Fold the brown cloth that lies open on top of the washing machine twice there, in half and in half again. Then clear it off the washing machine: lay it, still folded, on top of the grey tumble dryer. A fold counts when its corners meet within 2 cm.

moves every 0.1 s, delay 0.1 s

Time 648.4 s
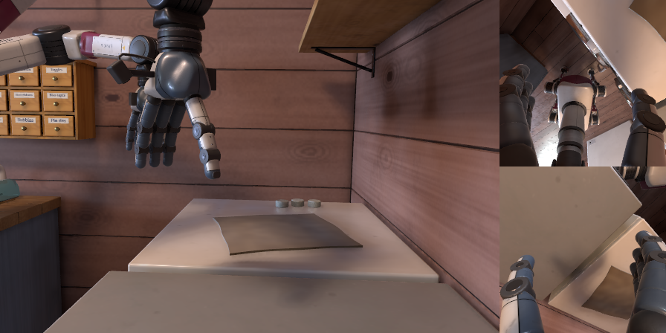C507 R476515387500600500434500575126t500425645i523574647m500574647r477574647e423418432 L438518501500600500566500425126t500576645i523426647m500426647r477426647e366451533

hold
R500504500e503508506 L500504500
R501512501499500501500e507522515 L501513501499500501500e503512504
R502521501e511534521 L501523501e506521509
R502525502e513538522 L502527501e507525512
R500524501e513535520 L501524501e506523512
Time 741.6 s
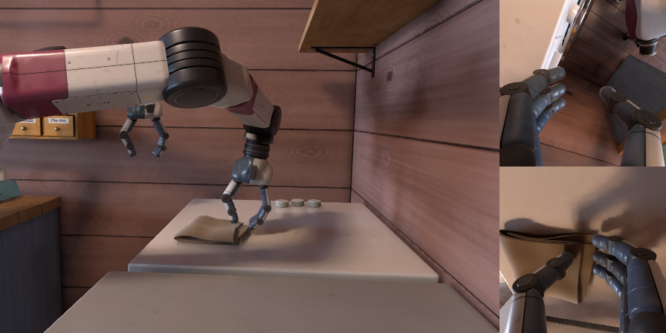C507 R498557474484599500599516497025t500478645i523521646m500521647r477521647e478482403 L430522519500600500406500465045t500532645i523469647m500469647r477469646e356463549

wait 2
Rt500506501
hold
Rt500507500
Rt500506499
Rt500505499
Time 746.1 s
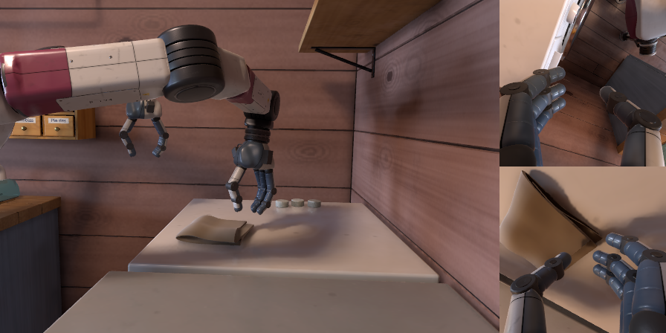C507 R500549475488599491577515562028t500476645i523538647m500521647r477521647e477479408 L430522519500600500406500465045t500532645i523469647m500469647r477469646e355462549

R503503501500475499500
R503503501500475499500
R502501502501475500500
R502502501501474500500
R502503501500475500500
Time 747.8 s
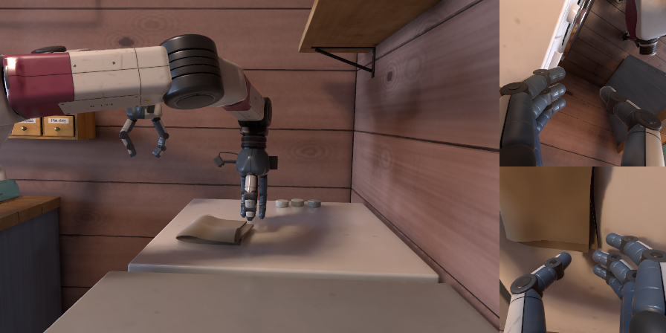C507 R503553476498599486512514598028t500476645i523538647m500521647r477521647e476482411 L430522520500600500406500465045t500532645i523469647m500469647r477469646e355462549

R500506500
R500507500
R500507500
R500507500
R500507500
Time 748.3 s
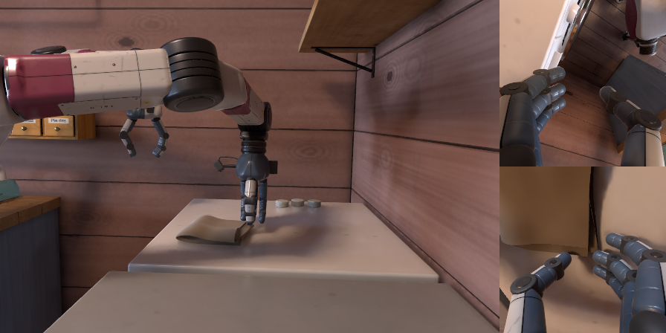C507 R503556476498599486512514598028t500476645i523538647m500521647r477521647e476483411 L430522520500600500406500465045t500532645i523469647m500469647r477469646e355462549

R500505500
R500503500
R500502500
hold
hold
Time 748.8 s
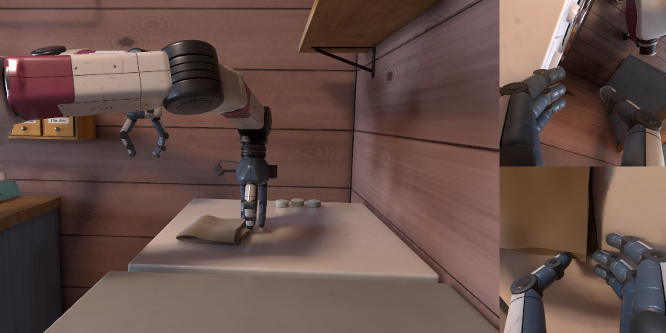C507 R503558476498599486512514598028t500476645i523538647m500521647r477521647e476484411 L430522520500600500406500465045t500532645i523469647m500469647r477469646e355462549

hold
Rt500505502
hold
Rt500506501
Rt500508499
Rt500509499
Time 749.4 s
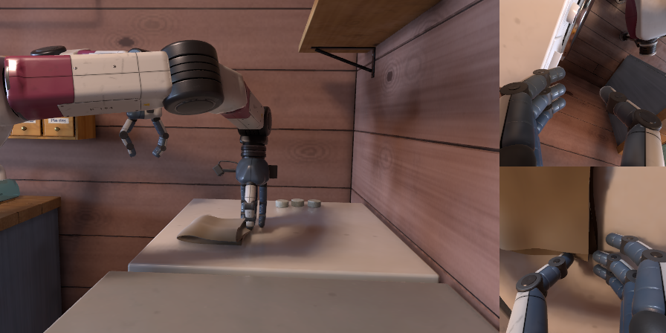C507 R503559476498599486512514598023t500480647i523538647m500521647r477521647e476484411 L430522519500600500406500465045t500532645i523469647m500469647r477469646e355462549

Rt500509498
hold
Rt500505499
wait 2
R500499500
R500496500
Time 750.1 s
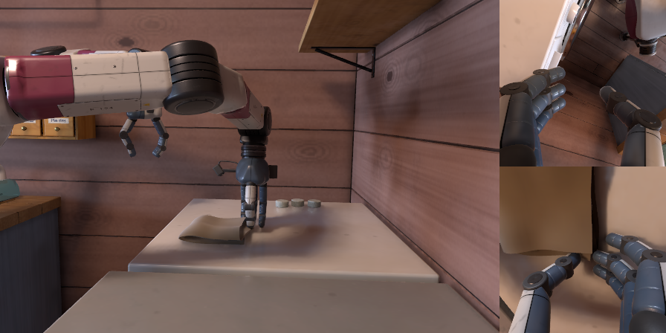C507 R503559476498599486512514598015t500489645i523538647m500521647r477521647e476484411 L430522519500600500406500465045t500532645i523469647m500469647r477469646e355462549

R500492500
R500489500
R500487500
R500487500
R500490500e500498498
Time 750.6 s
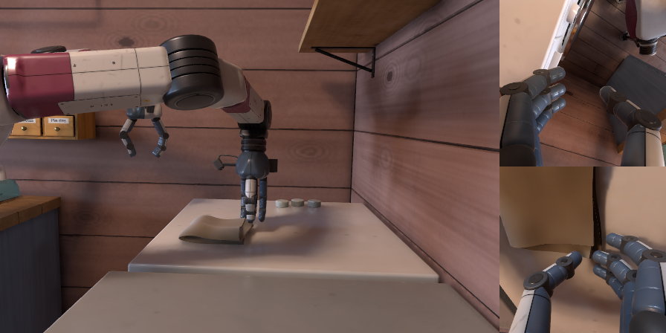C507 R503554476498599486512514598013t500490645i523538647m500521647r477521647e476482411 L430522519500600500406500465045t500532645i523469647m500469647r477469646e355462549

R500494500
hold
hold
hold
R500500500500502501500t500484500i500486500m500503500r500503500 L502502497500500499500t500508500i500493499m500493500r500493500
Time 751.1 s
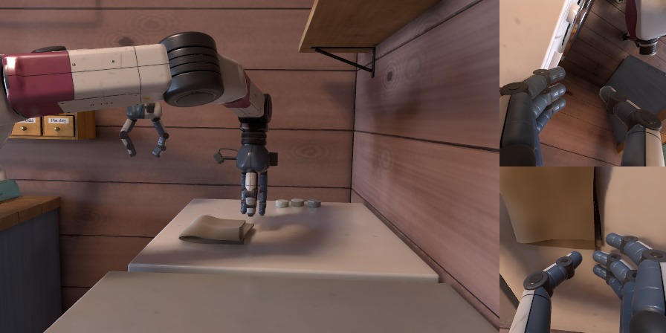C507 R503551476498599486512514598013t500490645i523538647m500521647r477521647e476481411 L430522519500600500406500465045t500532645i523469647m500469647r477469646e355462549

R500500500499506502500 L505504494500501498500
R501499500497512503500 L509506488501503496500t500506500m500494500r500494500
R502499500496517504500i500495499 L513509483501504493500
R501499500496520505500 L516511478501505491500i500499500
R501499500496521506500 L518513476500505490500
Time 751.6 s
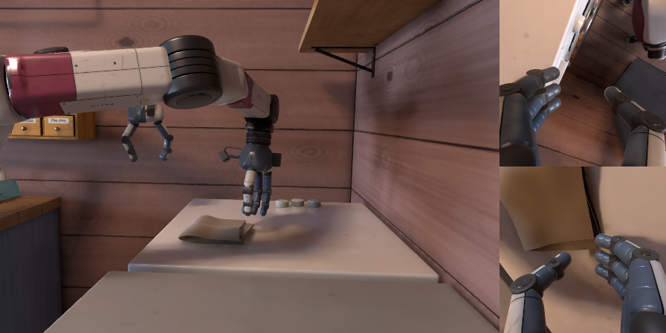C507 R503551476490598483530519593031t500475645i523524647m500524647r477523647e476482414 L434525514508600501405508469058t500539645i523462646m500463647r477463646e358463548

R501499500496521506500 L519513475500505490500
R501499500495521506500 L519513475501506490500
R501499499495521506500e497511512 L518513475501506490500
R502499499495522506500 L518513475500506490500
R502499499495522506500 L519513475500506490500
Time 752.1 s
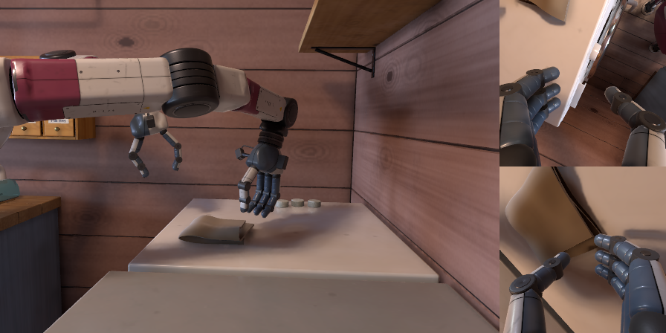C507 R503550476472594482560531573032t500474645i523524646m500524647r477524647e474486421 L445532501525597501405525479059t500539645i523462646m500463647r477462646e364466545

R501499500496521506500 L519513476501506489500
R501499499496521505500 L518513476501505489500
R501499498495521506500 L518514475501505490500
R502499499495521506500 L519514475500506490500
R501500499496521506500 L519513476500506490500
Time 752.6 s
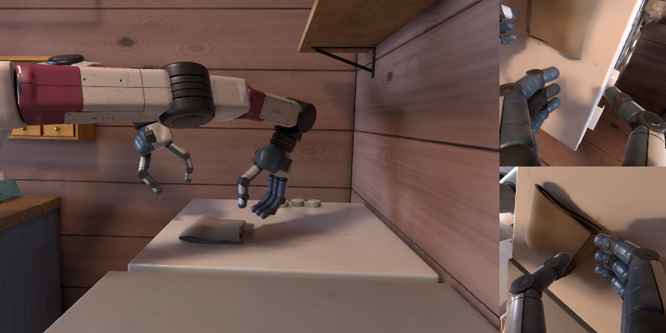C507 R503549475456589489579544542032t500474645i523524646m500524647r477524647e472490426 L455539488542591499410541489059t500539645i523462646m500463647r477462646e371469540

R501500499496521506500 L517513480500505491500
R501500498495521506500 L516514483501504492500
R500501499495522506500 L513515490
R501501499495521506500 L510514496500501498500
R501503498496518505500 L508513499
